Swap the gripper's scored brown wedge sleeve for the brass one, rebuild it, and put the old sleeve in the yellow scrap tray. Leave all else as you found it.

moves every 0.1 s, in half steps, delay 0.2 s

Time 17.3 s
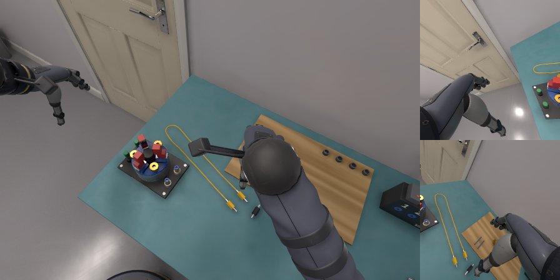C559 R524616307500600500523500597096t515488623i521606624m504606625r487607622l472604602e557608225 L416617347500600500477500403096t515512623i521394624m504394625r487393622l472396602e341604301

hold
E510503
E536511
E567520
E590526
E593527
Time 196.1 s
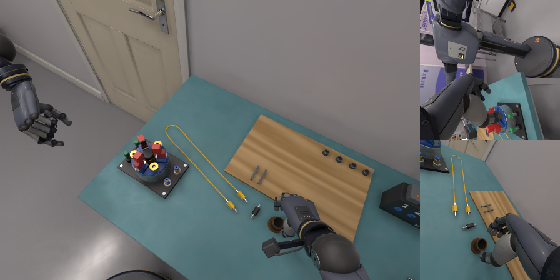C559 R551658284500600500497500600046t515516625i521577625m504577625r487579622l472580609e560596182 L408628332557582498503500600030t515484624i515422625m506457574r490460566l479461560e338607300

hold
R500518500
R499536503
R498542501
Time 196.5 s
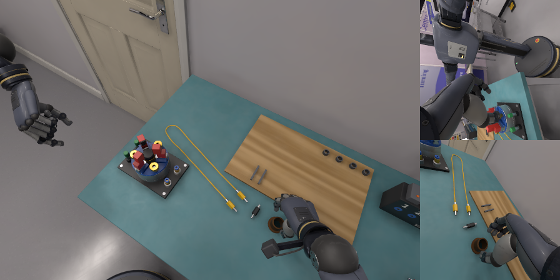C559 R551658284500600500497500600046t515516625i521577625m504577625r487579622l472580609e560596182 L408628332557582499503500600030t515484624i515422625m506457574r490460566l479461560e338607300

R500534500
R500520500
hold
hold
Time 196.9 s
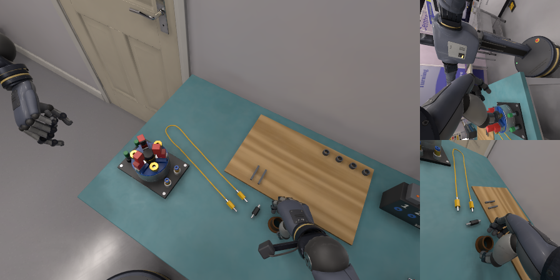C559 R551666284500600500497500600046t515516625i521577625m504577625r487579622l472580609e561597183 L408628332557582498503500600030t515484624i515422625m506457574r490460566l479461560e338607300

hold
Rt500509500i500492500m500491500r500491500l500491500
Rt500512500i500488500m500488500r500488500l500487500
Rt500508500i500492500m500492500r500492500l500493500
Rt500504499i500499500m500501500r500496500l500497500
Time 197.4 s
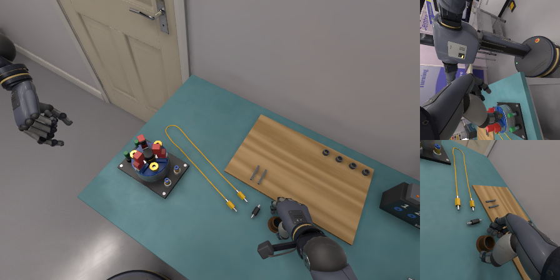C559 R551667284500600500497500600037t515520625i521573625m504572626r487573622l472575609e561597183 L408628332557582498503500600030t515484624i515422625m506457574r490460566l479461560e338607300

Rt501511497i500498499m500500499
Rt502518495i500494498m500497498
R499486498i500492498m500495498
R501462497t501516495i499488497m501492497r500497500l500497500
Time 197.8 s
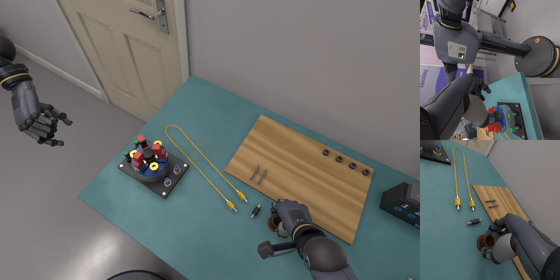C559 R551667284500600500497500600028t515527624i521570625m504570625r487567622l472569609e561597183 L408628332557582498503500600030t515484624i515422625m506457574r490460566l479461560e338607300

R507444486t501515496m501491498
R516436462
R529448433m500492498
R541470408e471486408
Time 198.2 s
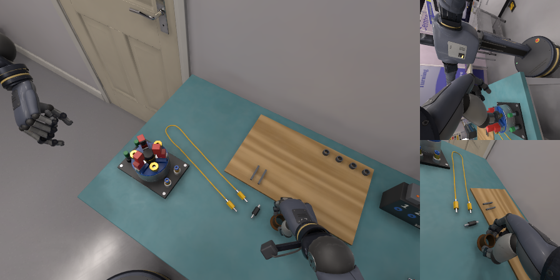C559 R552658282500600500497500600027t515528624i521569625m504569625r487564622l472567609e559595178 L408628332557582498503500600030t515484624i515422625m506457574r490460566l479461560e338607300

R548486396
R549490393500500500500
R549492391
R549490391
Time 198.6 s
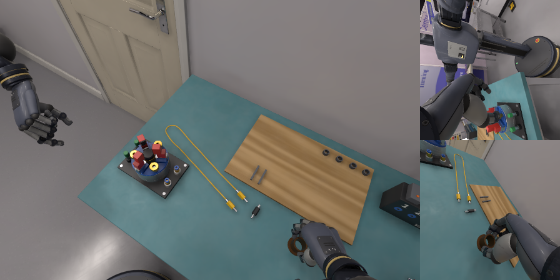C559 R561652262500600500497500600027t515527624i521569625m503569625r487564622l472566609e551591158 L408628332557582498503500600030t515484624i515422625m506457574r490460566l479461560e338607300

R549490393e446504427
R551490392e449516437
R549494393e454516450
R547502399
